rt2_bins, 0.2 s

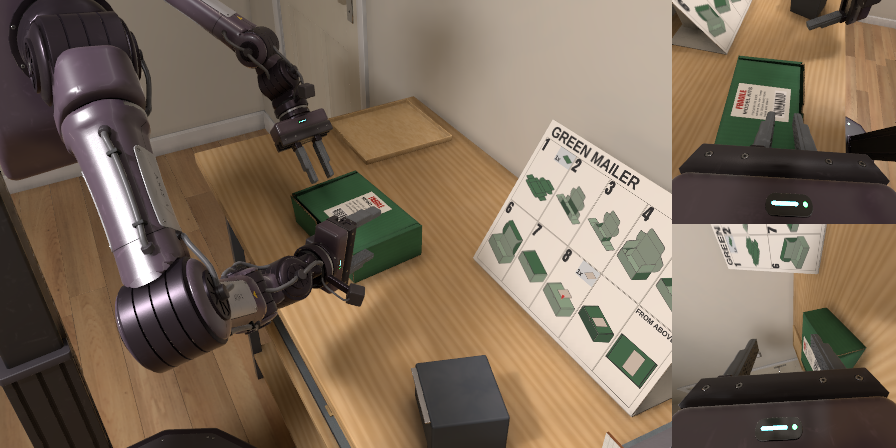R 443 -196 161, 92 35 -19, -21 0 -98, 74. L 483 45 143, 1 -70 -71, -100 -1 -1, 25. Base. Camera -25 -983 860, 37 72 -59, 86 -50 -6

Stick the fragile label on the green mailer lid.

0 128 128 128 128 128 128 70 126 157 144 128 128 127 105 128 128 128
